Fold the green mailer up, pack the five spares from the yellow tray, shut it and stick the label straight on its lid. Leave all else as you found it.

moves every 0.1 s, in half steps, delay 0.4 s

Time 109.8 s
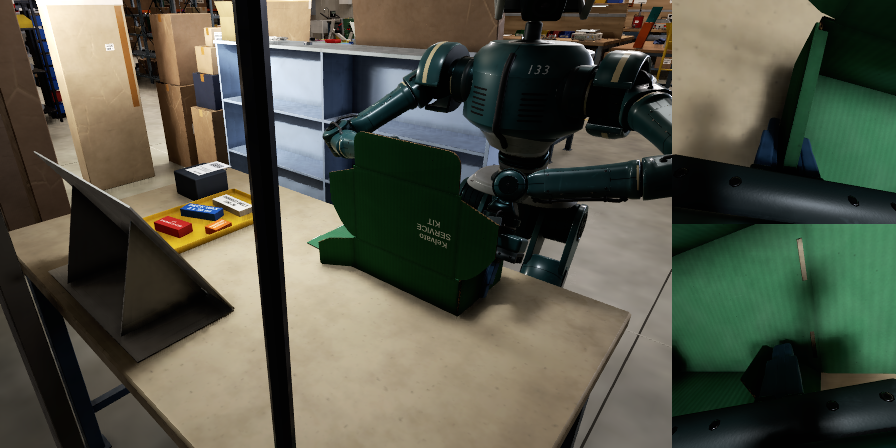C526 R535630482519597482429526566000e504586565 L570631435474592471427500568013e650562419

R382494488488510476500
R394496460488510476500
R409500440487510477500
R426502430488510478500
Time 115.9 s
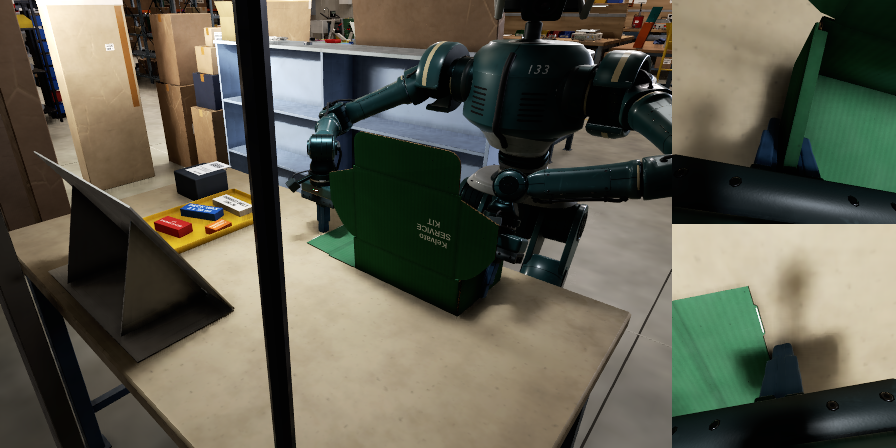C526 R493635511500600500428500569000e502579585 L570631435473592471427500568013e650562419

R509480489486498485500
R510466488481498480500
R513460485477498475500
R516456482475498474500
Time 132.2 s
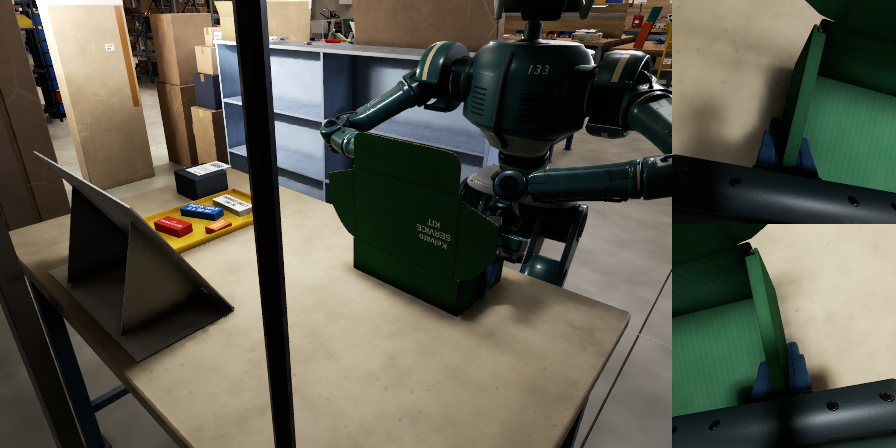C526 R524631478472592471428500569010e504584560 L570631434473592471426500568010e650561418

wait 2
B500498500
B501495500
B502490500
B504484500
B505478500
B505474500
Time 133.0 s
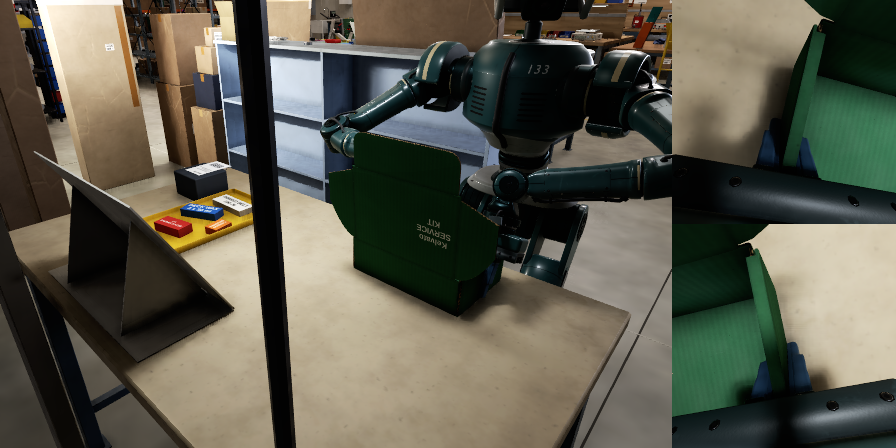C526 R523631479472592471428500569010e503584560 L569631435473592471427500568010e649561419

B506471499
B507468499
L499502499 B507466500
B507465500
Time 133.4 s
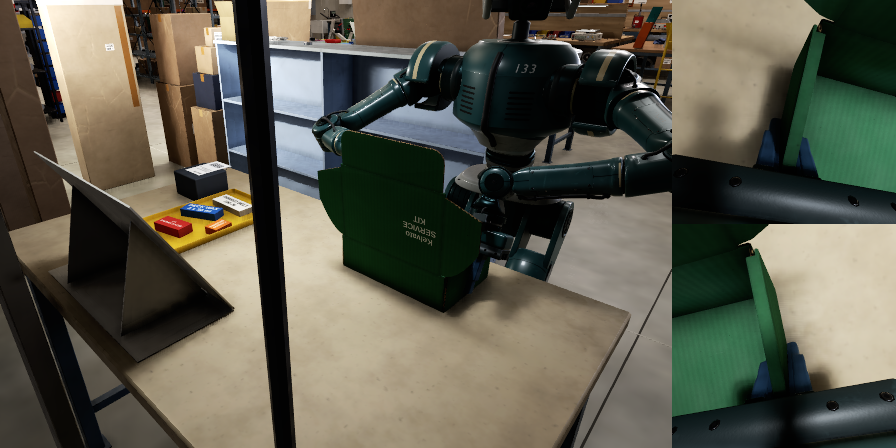C526 R514631484472592471428500569010e495584565 L560631440473592471427500568010e641561424

B508464500
B508465500
B507467500
B507469500
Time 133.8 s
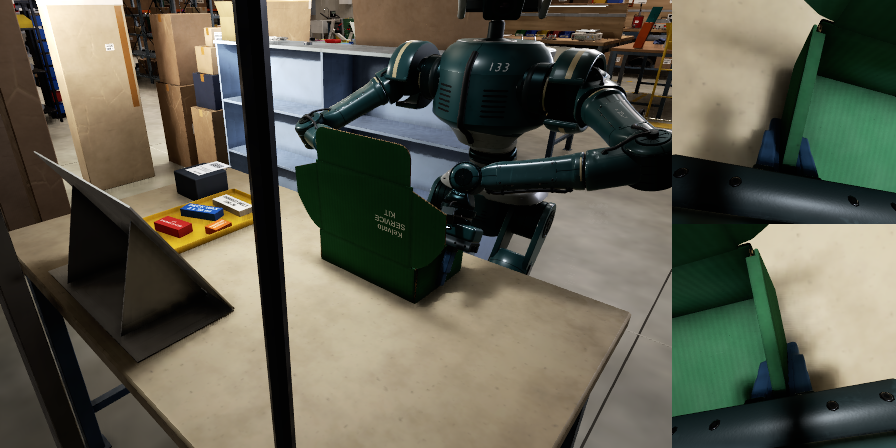C526 R501631492472592471428500570010e482584573 L547631448473592471427500568010e628561431

B506472500
B505475500
B504479499
B503484499
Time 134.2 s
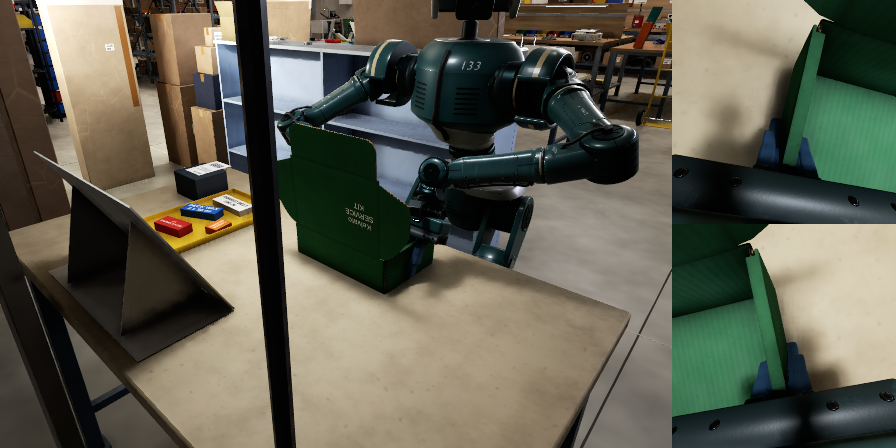C526 R488631499472592471428500570010e469584580 L534631456473592471427500568010e615561439

B502490500
B501496501
hold
hold
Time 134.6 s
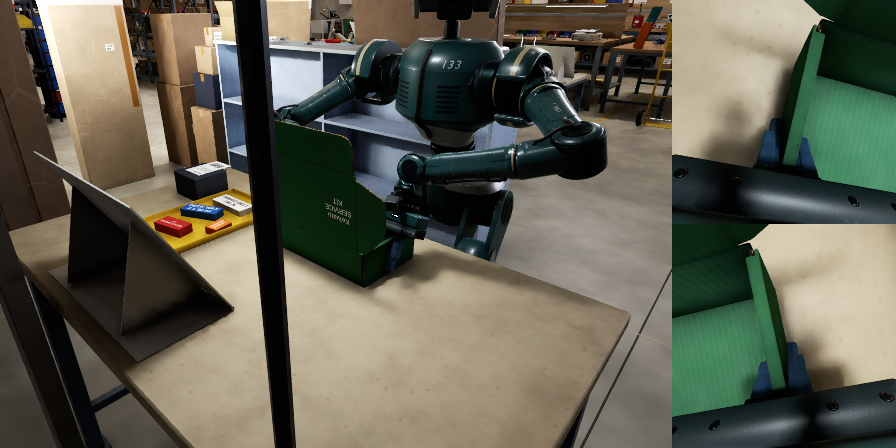C526 R480631504472592471428500570010e461584586 L526631461473592471427500568010e607561444

R500500500500500500500 L500500500500500500500
hold
hold
hold
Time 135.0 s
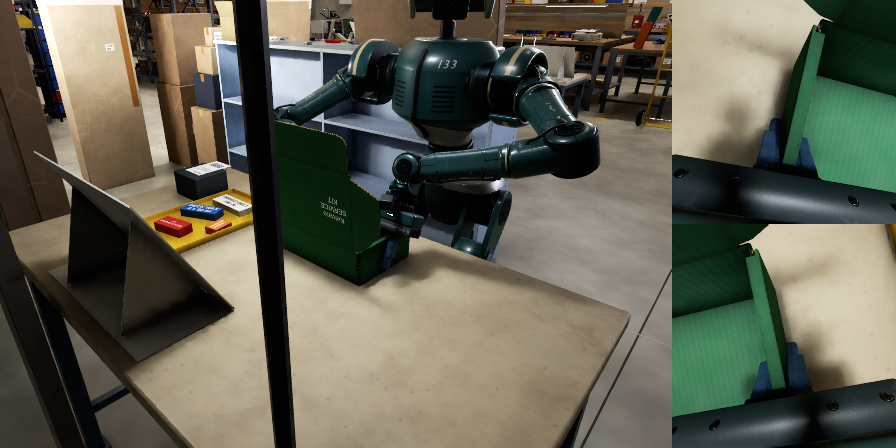C526 R480631504472592471428500570010e460584586 L526631461473592471427500568010e606561445

R500500500500500500500 L500500500
hold
hold
hold
R500500500500500500514 L500500500500500500514
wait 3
R500500500500500500510 L499500499500500500510
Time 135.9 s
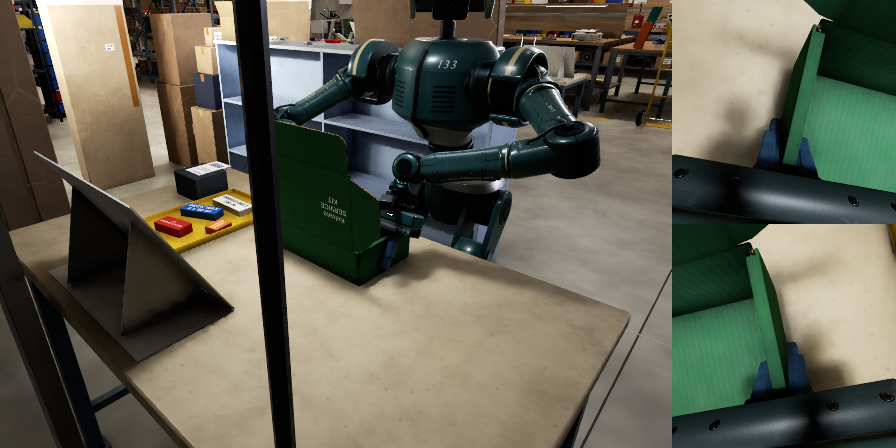C526 R480631504473592472428500569013e460584586 L526631461473592471427500568013e606561445

hold
R499496499499500501500 L499496499499500501500
R500472500 L501474501
R501444504500500500505 L503444503
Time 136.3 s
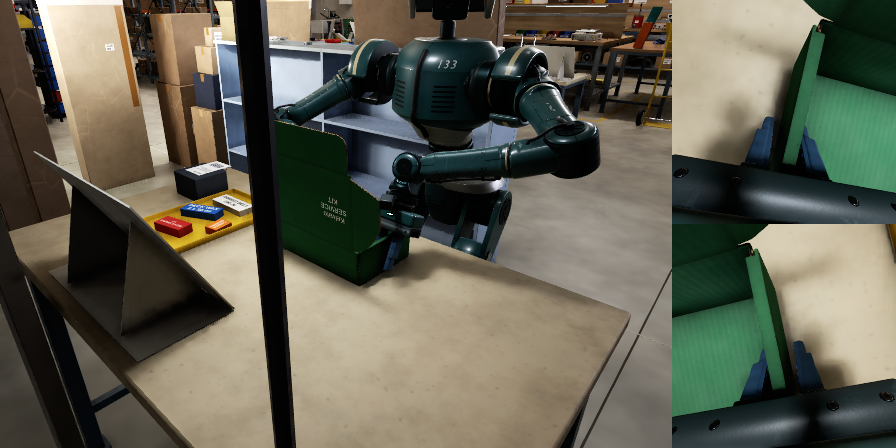C526 R480631504473592472428500569028e460584586 L526631461474592471427500568028e606561445

R500414511501506499500 L504414504503490506500
R491394520504514496504 L508394506505476511507
R468406539506526492500 L518394499513454523500
R439434560509538489504e478452537 L527408491523434536508
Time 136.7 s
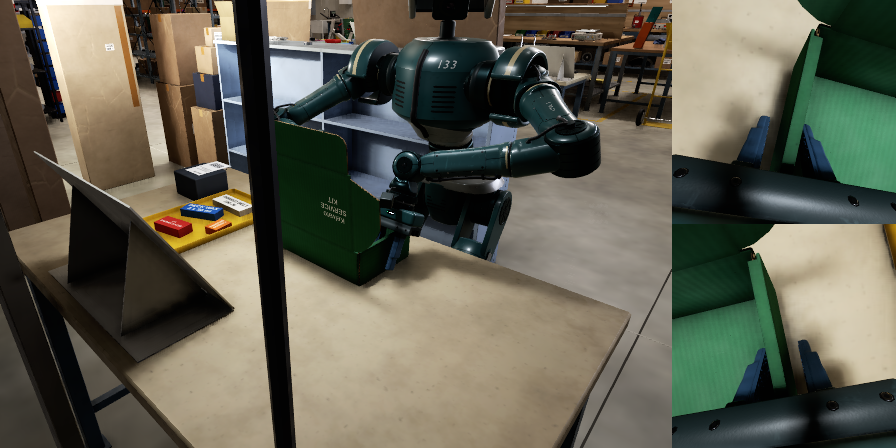C526 R480627504472592471428500569038e459581586 L526627461473592471427500568034e606558444

R416464574509546486500e478456567 L542422477532420546500
R403488580509548486505e486468582 L554438464537418551504
R391500577508548485500 L554450449545420551500
R388506564506546483504 L546458438554424551500
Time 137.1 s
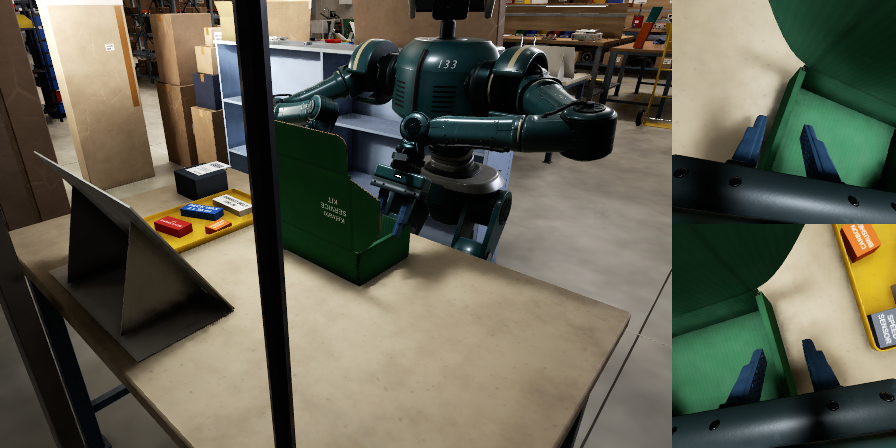C526 R475607511473594478439501579046e454571589 L529605461468590470413485546043e615552443

R380510547505546482500 L528466427561428550500
R376512531503548483506 L508472421566432547507
R373516520502548484500 L488480420572436542500
R375522513499546484500 L474486423577440538500
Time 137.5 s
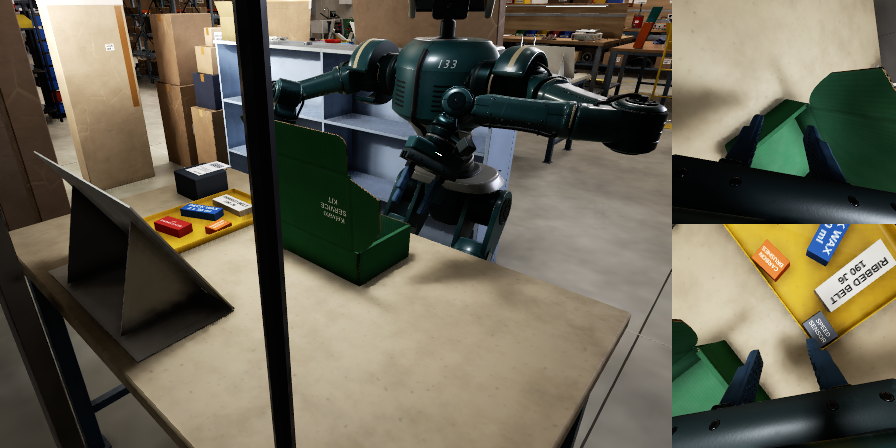C526 R450605529480598494475501597056e452566605 L541591451451583473422445471047e641551449

R391538506498542486500 L467492430578446534500e488504493
R409556503498538489500 L465494437577452529500
R441554501497528491500 L470494451562462522500
R472542499499514496500 L481498468542476513500
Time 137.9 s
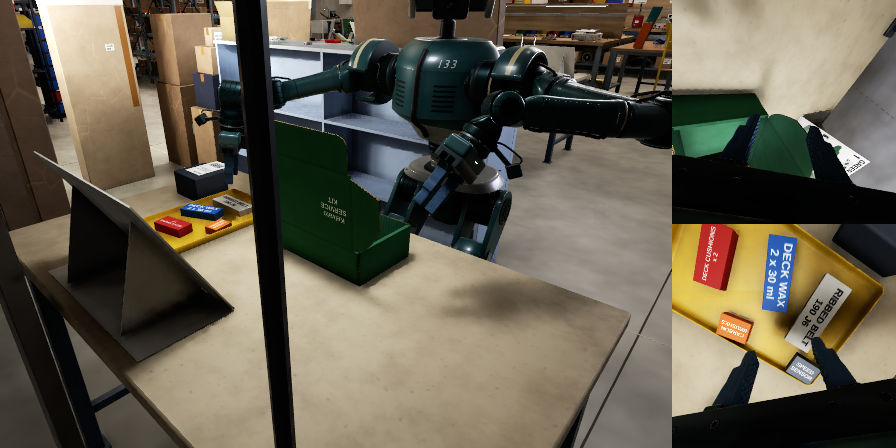C526 R425607534491600501507500600062e452565604 L540586436437576486463454419054e649552453

R490524498500506500500 L492498486522488506500
hold
hold
R500502500
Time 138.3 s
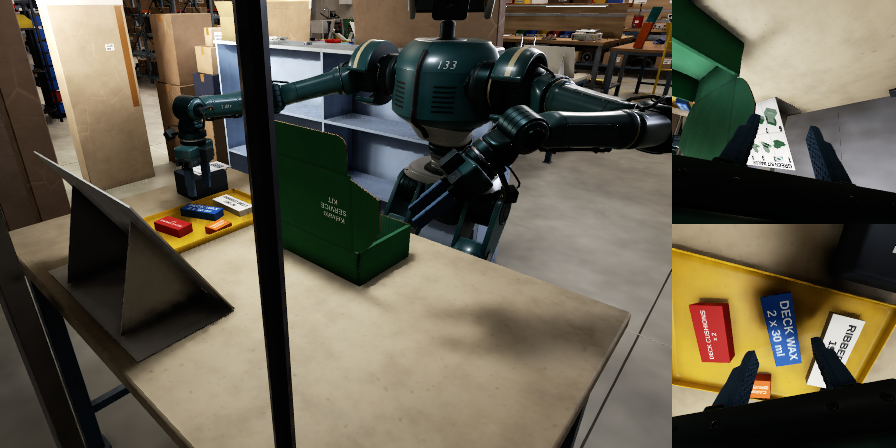C526 R409618535501600500532500595062e452567596 L533585424426567500499499400054e644554450

hold
R500500500
hold
R501496501 L503500500
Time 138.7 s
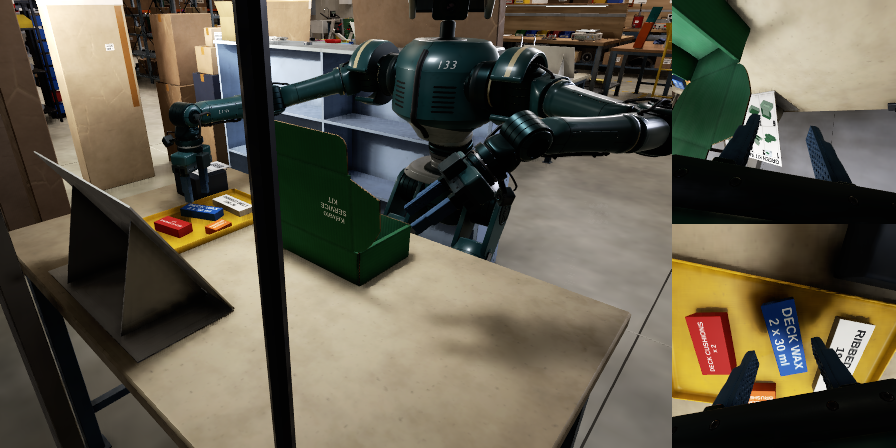C526 R408620535500600500533500594062e452568595 L532585423424565502502505400054e643554450

hold
hold
hold
R504510499
R507520499
